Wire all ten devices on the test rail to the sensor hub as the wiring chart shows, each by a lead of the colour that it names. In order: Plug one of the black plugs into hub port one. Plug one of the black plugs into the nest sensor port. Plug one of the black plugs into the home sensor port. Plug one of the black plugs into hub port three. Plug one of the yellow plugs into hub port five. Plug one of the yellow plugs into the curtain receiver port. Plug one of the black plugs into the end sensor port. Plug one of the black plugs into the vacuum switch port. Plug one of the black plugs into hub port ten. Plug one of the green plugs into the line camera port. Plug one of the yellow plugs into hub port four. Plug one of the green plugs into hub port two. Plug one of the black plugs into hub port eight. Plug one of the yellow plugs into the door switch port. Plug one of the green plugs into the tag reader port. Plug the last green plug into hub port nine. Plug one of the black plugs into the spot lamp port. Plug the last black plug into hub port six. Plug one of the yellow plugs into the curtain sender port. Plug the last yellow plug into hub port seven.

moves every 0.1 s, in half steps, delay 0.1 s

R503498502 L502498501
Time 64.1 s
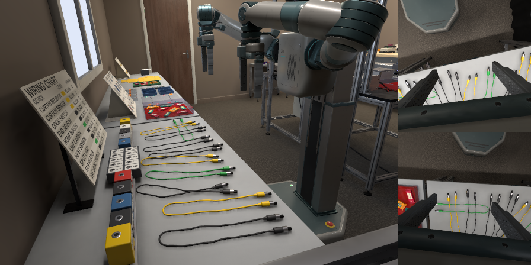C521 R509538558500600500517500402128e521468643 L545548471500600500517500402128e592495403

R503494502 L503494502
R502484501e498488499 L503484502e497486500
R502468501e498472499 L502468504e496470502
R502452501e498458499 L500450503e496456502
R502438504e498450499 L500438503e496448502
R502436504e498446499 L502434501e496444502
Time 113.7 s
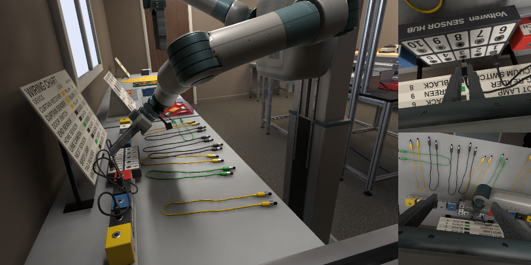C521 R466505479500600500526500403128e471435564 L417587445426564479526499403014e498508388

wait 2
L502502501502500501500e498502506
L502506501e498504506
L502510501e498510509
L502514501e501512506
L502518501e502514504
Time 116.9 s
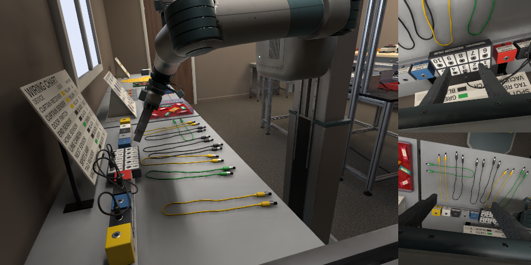C521 R468502530500600499526499403128e490447614 L444576450461591488519495402065e499490381

R513498637e573560595 L624504507505508448500
R512500635e574564588 L624510507506508446500
R511504627e572560576 L624514507506508446500
R509508616 L624520507506508446500
R509514590 L622524506505508448500
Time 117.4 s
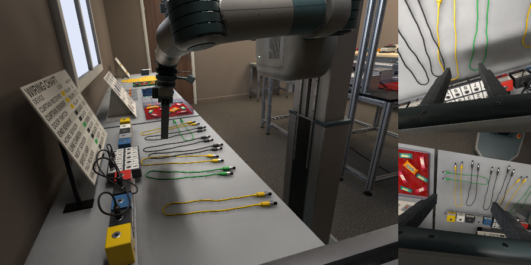C521 R470502558500600499526499403128e506460633 L469578452495600493511494401065e500490378

R507516563 L620530505505508448500
R504512534 L618534505505508448500
L615540505505506448500e502554507
L612546506505508448500
L609552506505508448500
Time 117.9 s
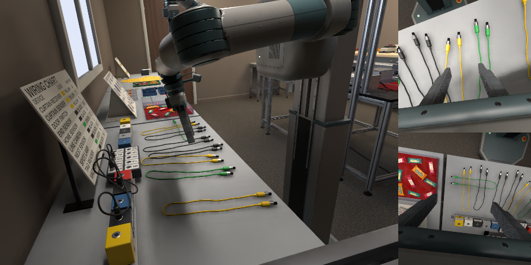C521 R470505568500600500526500403128e511465637 L493585454530595496503495400065e501500379

L598558505506508449500
L580562504505506451500
L554556502505506458500
L533546500503504470500
L518530499
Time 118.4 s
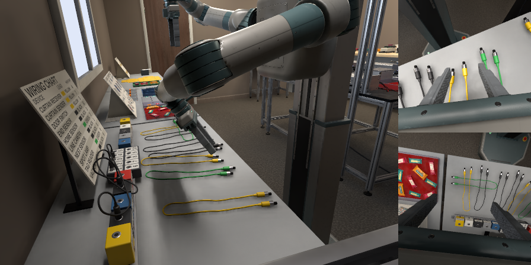C521 R470505568500600500526500403128e511465637 L509597455560580497497499400065e502516384

L508514499501502493500
hold
hold
hold
hold
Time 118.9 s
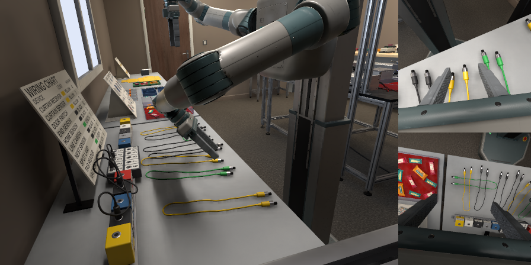C521 R470505568500600500526500403128e511465637 L511599455565576497496500400065e502518385

hold
R505496496
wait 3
L503518500502498501460
L503534500
L503542500
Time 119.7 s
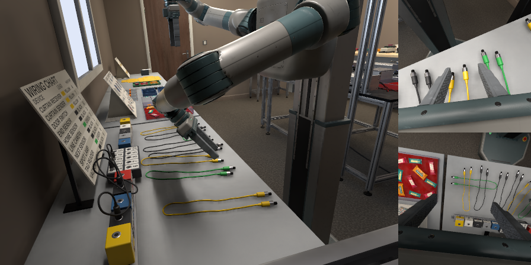C521 R470505568500600500526500403128e511465637 L511601455564577498496500400034e503520385

L501538498
L501526498
L503516500
hold
hold
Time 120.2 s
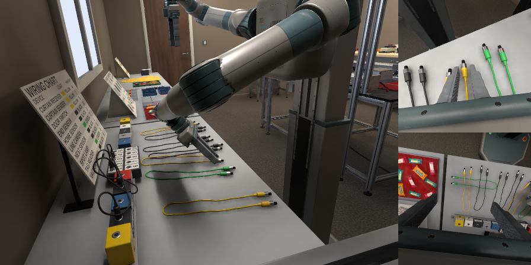C521 R470505568500600500526500403128e511465637 L511607455564576498497500400025e504523386

L501500498
L501500498500500500476
hold
hold
hold
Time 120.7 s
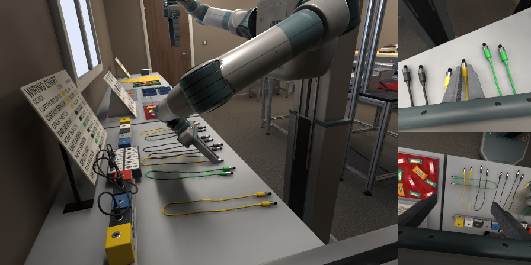C521 R470505568500600500526500403128e511465637 L511608455564576498497500400013e503523386

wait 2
L494470501498498509500e492468491
L483442502498496519500
L459418504497494530500
L440410506497494540500
L419414510496492545500
L405422512496494548500
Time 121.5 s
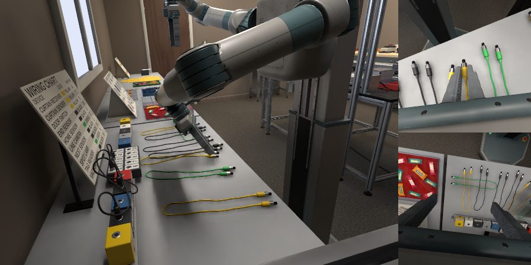C521 R470505568500600500526500403128e511465637 L503595456550587498500498400013e501508382

L393432514496492548500
L389440513496492550500
L385448512495492552500e484434518
L383454513495492552500e485440519
L381460514495494552500e485452526
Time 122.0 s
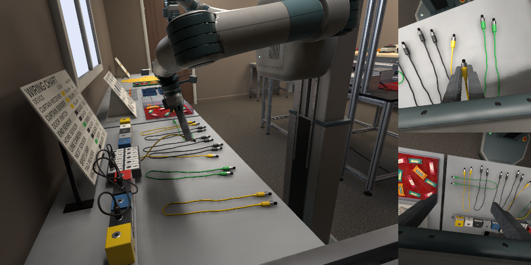C521 R470505568500600500526500403128e511465637 L481582458517598496507495400013e498494384

L378466514496494550500e486464527
R504498498 L376472513495494552500e486472532
L375478512495492552500e487482530
L375484512495492552500e486490535
L375488512495492552500e487500536
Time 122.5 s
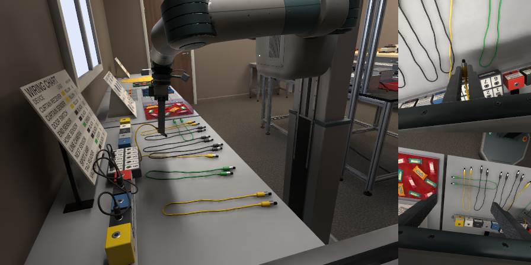C521 R471505568500600500526500403128e511465637 L455577461482598492514495401013e495488390

L375494512495492552500e485510542
L376502510495492552500e486522545
L377514509495494552500e486538547
L380526508495494552500e489552547
L392540502495494552500e492568547
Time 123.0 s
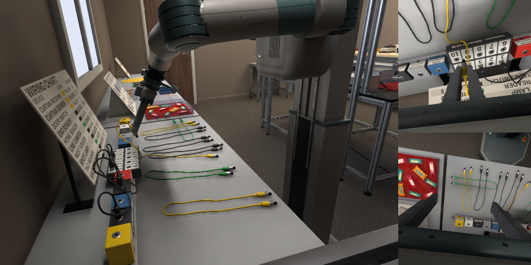C521 R471505568500600500526500403128e511465637 L428577463450585486521497402013e492492398

L409548500495494552500e496574545
L436550498497494543500
L460542497497496533500
L481528498500498520500
hold
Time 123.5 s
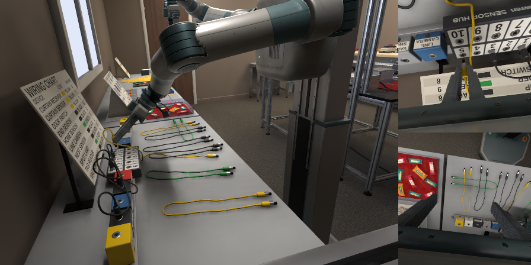C521 R470505568500600500526500403128e511465637 L412586463428567481526501403013e491505405

hold
hold
hold
hold
L502502497499500502500
L502506497498500503500
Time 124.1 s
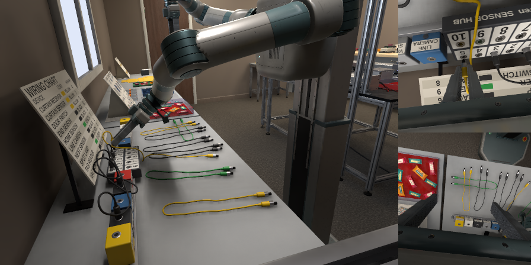C521 R471505568500600500526500403128e511465637 L412587463426565481526502403013e492506405

L502512497
L501514498
L503518500
L503520500
L502528497
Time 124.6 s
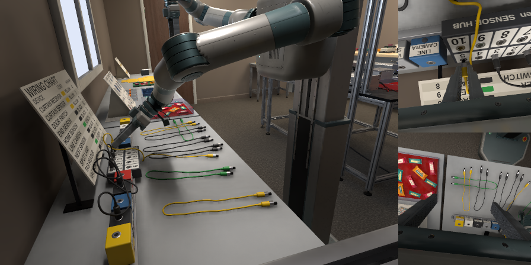C521 R471504568500600500526500403128e511465637 L412590463425563481526501403013e492509406

L502530497
L502528497
L501524498e500508510
L501508498
L501498498
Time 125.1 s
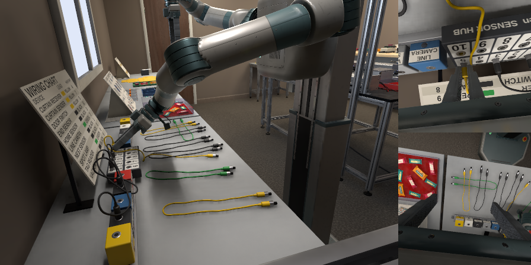C521 R471504568500600500526500403128e511465637 L412592463424562480526501403013e492510407

L502496497
L502496497501500498500
hold
hold
hold
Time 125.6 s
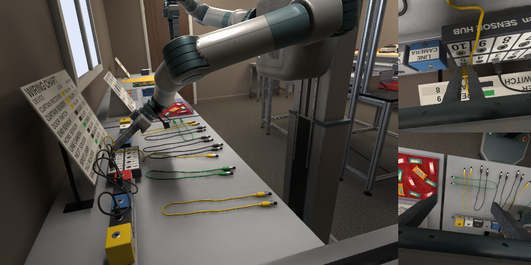C521 R470505568500600500526500403128e511465637 L412592463425563481525501403013e492510406

hold
L501496498500500500510
L501496498500500500508
hold
hold
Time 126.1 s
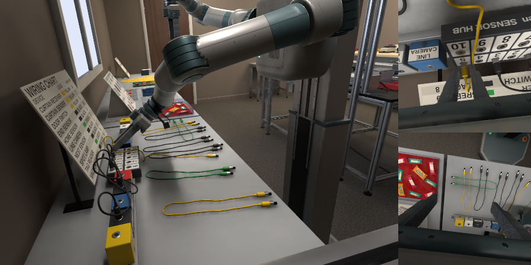C521 R471504568500600500526500403128e511465637 L412592463425563481526501403021e492509406

L513488503501500496500
L529468505504500485500
L553442500506500479500e495444474
L580422488506500476500e501428450
L598416467506500476503e509424429
